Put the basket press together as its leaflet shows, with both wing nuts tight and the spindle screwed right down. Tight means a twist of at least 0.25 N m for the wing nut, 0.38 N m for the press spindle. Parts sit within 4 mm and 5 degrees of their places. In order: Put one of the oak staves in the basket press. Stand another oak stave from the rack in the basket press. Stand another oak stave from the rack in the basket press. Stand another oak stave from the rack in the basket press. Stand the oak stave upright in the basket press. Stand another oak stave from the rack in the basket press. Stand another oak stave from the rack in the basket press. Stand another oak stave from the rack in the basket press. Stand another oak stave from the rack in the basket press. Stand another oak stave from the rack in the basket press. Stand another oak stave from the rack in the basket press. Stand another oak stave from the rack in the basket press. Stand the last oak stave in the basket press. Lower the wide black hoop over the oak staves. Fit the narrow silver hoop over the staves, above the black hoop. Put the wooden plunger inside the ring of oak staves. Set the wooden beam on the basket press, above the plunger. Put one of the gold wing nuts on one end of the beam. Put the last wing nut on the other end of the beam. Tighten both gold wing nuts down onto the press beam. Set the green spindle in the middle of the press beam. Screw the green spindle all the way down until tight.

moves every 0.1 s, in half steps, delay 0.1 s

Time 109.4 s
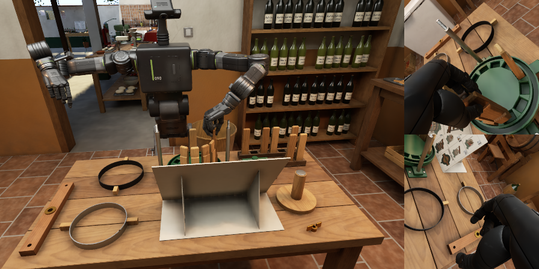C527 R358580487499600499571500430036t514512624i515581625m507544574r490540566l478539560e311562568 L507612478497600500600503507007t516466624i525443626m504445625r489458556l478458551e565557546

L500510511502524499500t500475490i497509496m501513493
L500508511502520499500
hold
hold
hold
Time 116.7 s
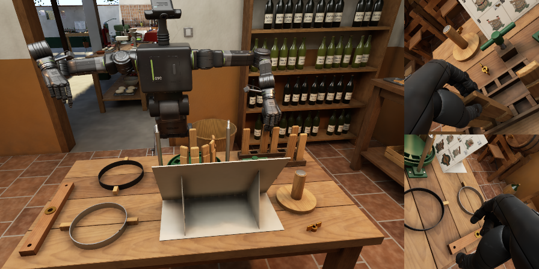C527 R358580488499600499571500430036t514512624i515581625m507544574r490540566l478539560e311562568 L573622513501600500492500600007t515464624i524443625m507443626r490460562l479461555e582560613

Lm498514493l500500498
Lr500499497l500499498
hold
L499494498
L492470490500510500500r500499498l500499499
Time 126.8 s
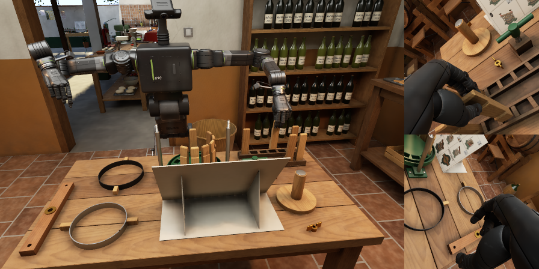C527 R358580488499600499571500430036t514512624i515581625m507544574r490540566l478539560e311561568 L585621514501600500492500600007t515464624i524442625m505443626r490459558l479460553e582560615

Lt502474489r500499499l500499498
L486488503
L464466512
L436446518r499499499e492508524
L412440523500502500500e493512526
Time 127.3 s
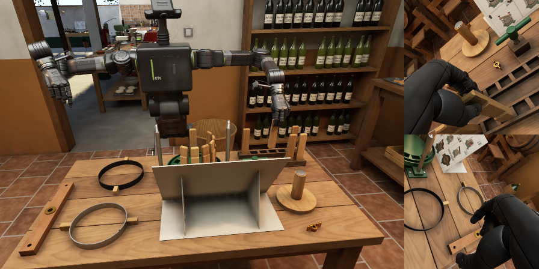C527 R358580488499600499571500430036t514512624i515581625m507544574r490540566l478539560e311561568 L581616515501600500492500600007t515464624i524442625m505443626r490458556l478459551e581561618

L397442522500508500500e497508514
L393446518500520500500e499502503
L391456512501532502500e504498488
L390462504501538502500e507494474
L390472497501538502500e509490458
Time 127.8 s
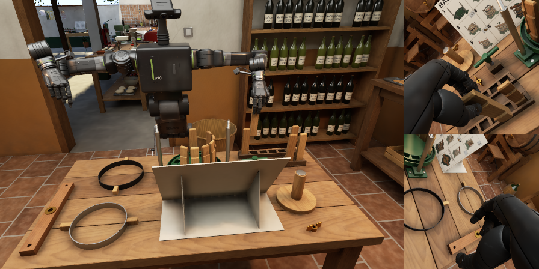C527 R358580488499600499571500430036t514512624i515581625m507544574r490540566l478539560e311562568 L554603520501600499508501600007t515464624i524442625m505443626r490458556l478459551e581561617

L386476488498538501500
L387484479498536501500
L386490471499536503500
L389498461499528503500
L395510450501516502500
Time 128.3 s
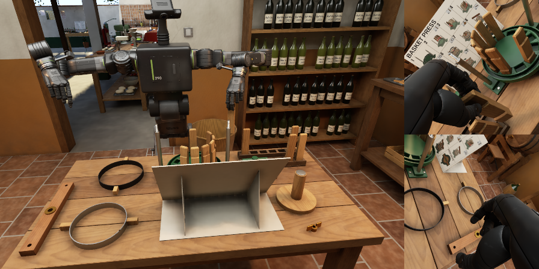C527 R358580488499600499571500430036t514512624i515581625m507544574r490540566l478539560e311562568 L525599515500600498539502592007t515464624i524442625m505443626r490458556l478459551e584556597

L400520442e484474369
L406528435e473476369
L422534438498500501500e468484388
L442540445
L462542457
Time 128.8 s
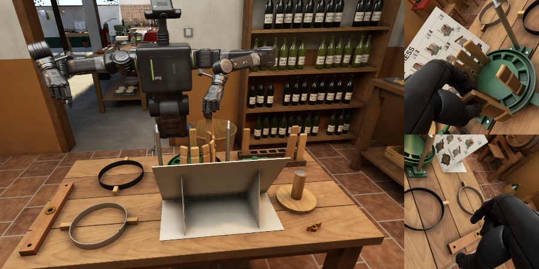C527 R357580487499600499571500430036t514512624i515581625m507544574r490540566l478539560e311562568 L501606500500600498544501590007t515464624i524442625m505443626r490458556l478459551e577552566

L476544471
L489536483
hold
L502502499
hold
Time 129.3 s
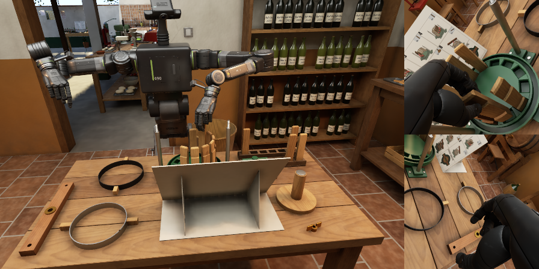C527 R358580487499600499571500430036t514512624i515581625m507544574r490540566l478539560e311562568 L496614495500600498543502590007t515464624i524442625m505443626r490458556l478459551e574554559

hold
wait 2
Lt502475490i497513495m500513493r500499500
L503498503
hold
hold
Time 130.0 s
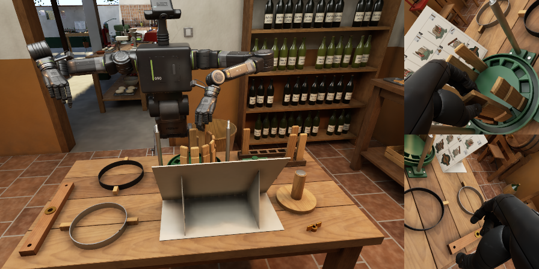C527 R358580487499600499571500430036t514512624i515581625m507544574r490540566l478539560e311562568 L496614495499600498543502590007t515464624i523442625m506443625r490457556l478459551e574554560

hold
L501506502500502500500
L499512503500504500500
L499516503500504500500
L500516500
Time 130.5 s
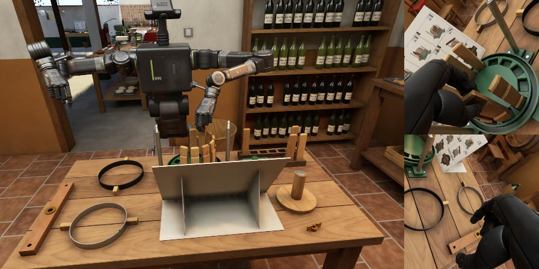C527 R358580487499600499571500430036t514512624i515581625m507544574r490540566l478539560e311562568 L496616495500600498545502589007t515464624i523442625m506443625r490457556l478459551e574555560

L500518500500502500500
L501520502
L503524501
L503526501
L502518499
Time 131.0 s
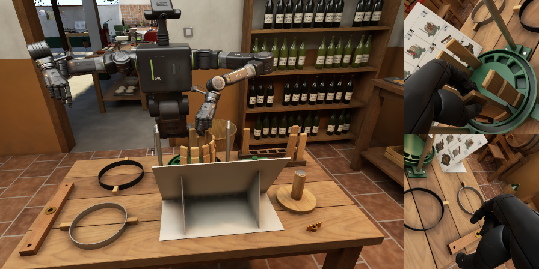C527 R358580487499600499571500430036t514512624i515581625m507544574r490540566l478539560e311562568 L496622495500600498546502589007t515464624i523442625m506443625r490457556l478459551e574558559

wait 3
Lt500487496i499506498m500506497
Lt500501500i500501500m500501500
Li500499500m500499500
L503496501
L501470502t500499500i500499500
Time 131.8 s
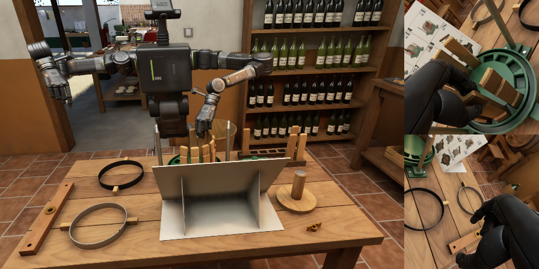C527 R357580487499600499571500430036t514512624i515581625m507544574r490540566l478539560e311562568 L496623495500600498546502589010t515466625i523441625m507442626r490457556l478459551e574558559

L506442504t500500499i500499500m500499500
L530428510t500507500i500492500m500492500r500501502l500501501e519466538
L560432516500498500500t500508499m500492499r500500504l501502505
L587450516500492500500t500506500i501495500m500494500r500501504l501502505
L606470513500486500500t500501500m500499500r500503504l501502504
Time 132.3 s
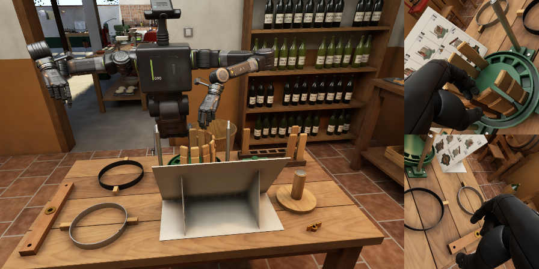C527 R357580487499600499571500430036t514512624i515581625m507544574r490540566l478539560e311562568 L504609497500600498545502589024t515473624i523434625m507434625r490458559l478460554e579553570

L613484510502482499500r500502504l500500504
L611486509502478499500i500501500r500501505
L607490506502478499500l500499503
L606496502502478499500
L608502497502476499500r500500501
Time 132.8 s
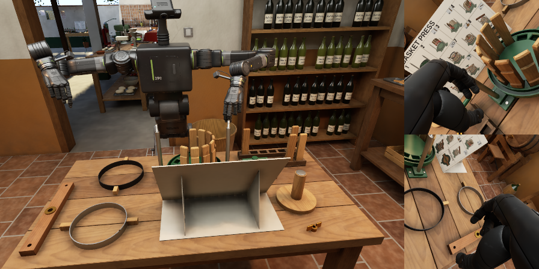C527 R358580488499600499571500430036t514512624i515581625m507544574r490540566l478539560e311562568 L532605500500600498529501596024t515473624i524434625m507434625r490460565l478461559e583556590

L608504497500476500500
L610508496500476500500
L608512497502478499500
L607514495502478499500
L606516491501478497500
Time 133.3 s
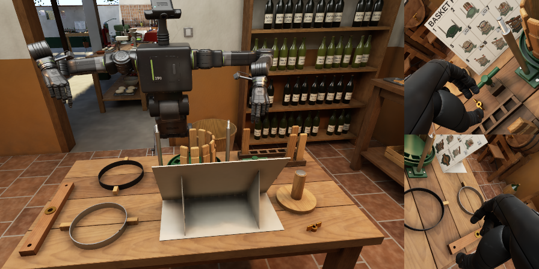C527 R358580488499600499571500430036t514512624i515581625m507544574r490540566l478539560e311562568 L560607499500600500508500600024t515473624i524434625m507434625r490460566l478461560e584557599

L605522489499478498500
L607526489500478500500
L605530489502484499500
L600532487
L585532487499498498500
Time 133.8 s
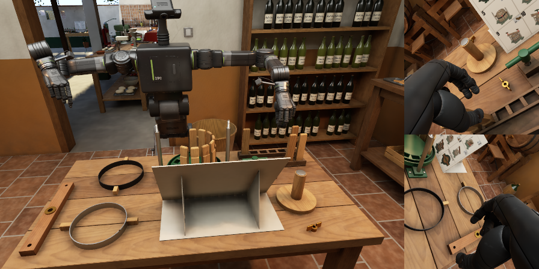C527 R358580488499600499571500430036t514512624i515581625m507544574r490540566l478539560e311562568 L587614496500600501492499600024t515473624i524434625m507434625r490460566l478461560e584558597

L568526489
L538514494e501496485
Re499502498 Le502494493
hold
L497498499
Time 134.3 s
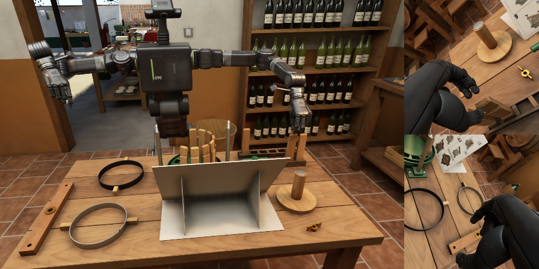C527 R358580487499600499571500430036t514512624i515581625m507544574r490540566l478539560e311562568 L599618495501600500491500600024t515473624i524434625m507434625r490460566l478460560e583557594

hold
L499502498
L499520498
L499540496t500497500i500502500m500503500
L499550496t500495500i500505500m500505500
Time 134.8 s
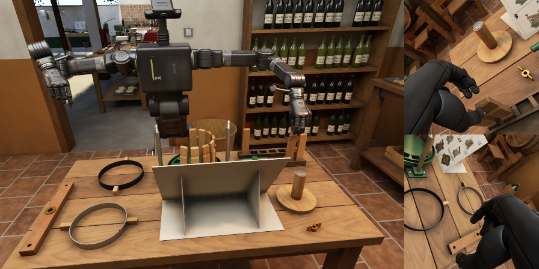C527 R358580488499600499571500430036t514512624i515581625m507544574r490540566l478539560e311562568 L599621494501600500491500600023t515472624i524434625m507434625r490460566l478461560e583558593

L499546496t500495500m500505500
L498528501t500495500i500505500m500505500
L498510501t500495500i500505500m500505500
Lt500495500i500505500m500505500
Lt500500499i500505500m500501500
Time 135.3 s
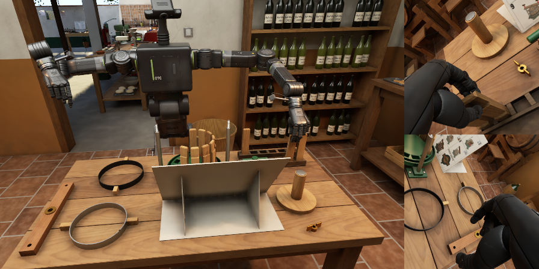C527 R358580487499600499571500430036t514512624i515581625m507544574r490540566l478539560e311562568 L599629494501600500491500600010t515466625i524441626m507442626r490460566l478461560e583559591

Lt501490497i499504499m499504498r500500499l501500499
Lt502480493i498507497m499508496r500500497l501500497
Lt504472489i498510495m499512494
L500496500i498511495r500500497l501500497
L500480500i498513495m499513494r500500497
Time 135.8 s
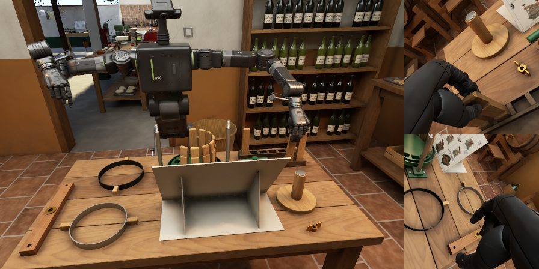C527 R358580487499600499571500430036t514512624i515581625m507544574r490540566l478539560e311562568 L599629494501600500491500600007t515464624i524443625m506443625r490460563l479460557e583559591

L497462499t503475490l500500498
L497452499r500500497l500500498
L497456499
L500472500501500502500r500499497l500499498
hold
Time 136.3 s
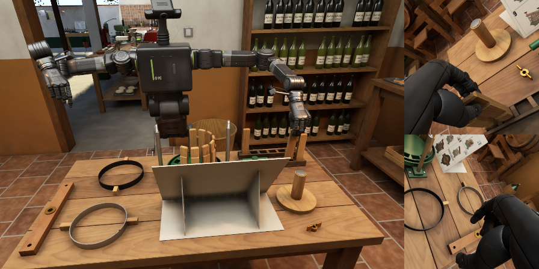C527 R358580488499600499571500430036t514512624i515581625m507544574r490540566l478539560e311562568 L599620494501600500491500600007t515464624i524443625m506443626r490460559l479460554e583558593

hold
Lr500499498l500499498
hold
hold
L497498499r499498499
L496498500
